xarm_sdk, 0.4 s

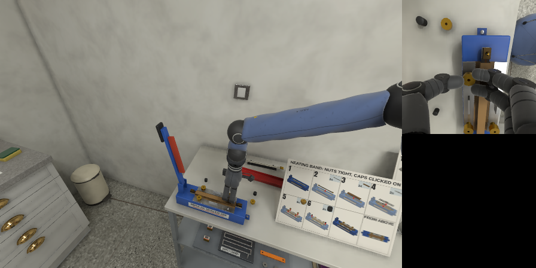R 688 -46 84, 0 0 -100, -97 24 -1, 12, tips 0 -20 159, 15 14 161, -15 14 160. Camera 145 10 767, 83 14 -54, 16 -99 0
arm.set_servo_cartesian([688.1, -45.8, 83.9, -179.7, -0.2, -103.8])
arm.set_gripper_position(66)
arm.move_thumb(0.0, -20.1, 158.7)
arm.move_index(15.2, 14.1, 160.9)
arm.move_middle(-15.2, 14.4, 160.4)

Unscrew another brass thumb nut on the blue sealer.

arm.set_servo_cartesian([689.0, -45.7, 84.6, -179.9, -0.2, -58.4])
arm.set_gripper_position(0)
arm.move_thumb(0.0, -14.3, 154.9)
arm.move_index(15.2, 7.6, 157.1)
arm.move_middle(-15.2, 9.0, 157.6)
